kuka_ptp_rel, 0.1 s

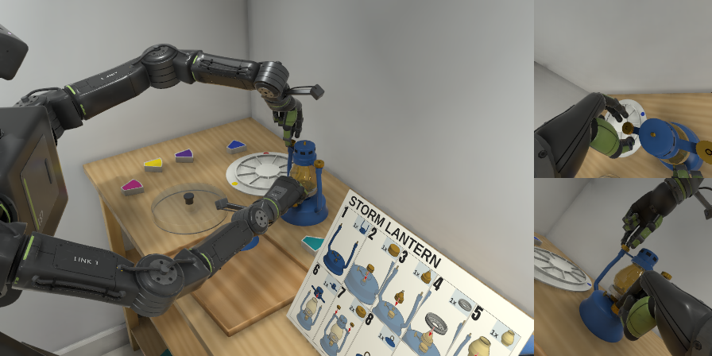R joints 62 -2 -78 54 -154 3 -146, 617 219 68, 42 56 -72, 43 57 70, 0, tips 21 44 81, 17 48 125, 6 44 74, -10 40 66, -22 38 60. L joints 103 31 -101 66 65 -97 98, 623 313 196, 0 0 -100, -38 -92 0, 35, tips 15 -22 124, 24 -72 125, 6 -72 125, -10 -40 66, -21 -39 60. Torso joints 362. Base. Camera 482 -962 870, 5 85 -53, 100 -7 -2

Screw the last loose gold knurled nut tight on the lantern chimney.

L: PTP_REL {A1 -0.27, A2 -0.30, A3 0.25, A4 -0.78, A5 0.14, A6 -0.52, A7 1.20}
L: GRIP(35.4)
